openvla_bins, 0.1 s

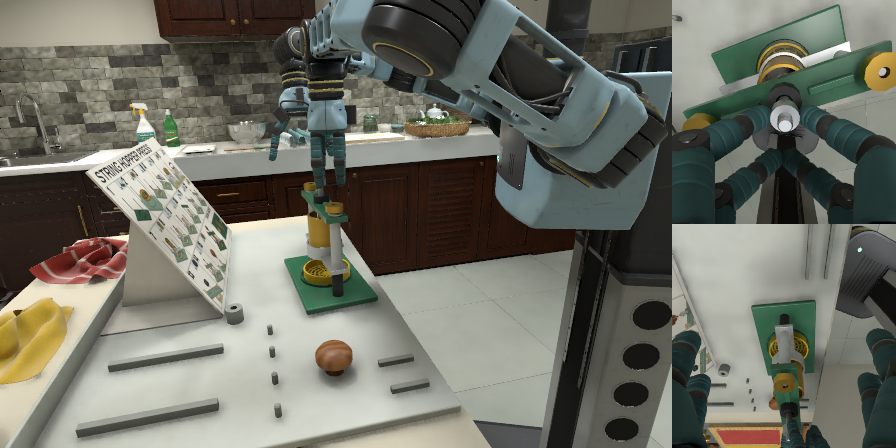R -72 -158 850, 9 99 9, 98 -11 18, 112, tips 18 -66 131, 19 66 131, -19 66 131, -19 -66 131. L -10 -83 695, 5 94 33, 5 -34 94, 17, tips 19 17 131, 19 -16 131, -19 -8 131, -19 6 131. Base. Camera 377, -4 -94 -34

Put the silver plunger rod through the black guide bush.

128 128 128 128 128 128 255 128 128 128 128 128 128 128 128 128 128 128 128 128 128 128 128 128 128 70 128 134 128 128 122 128 128 120 128 128 136 128 128 128 128
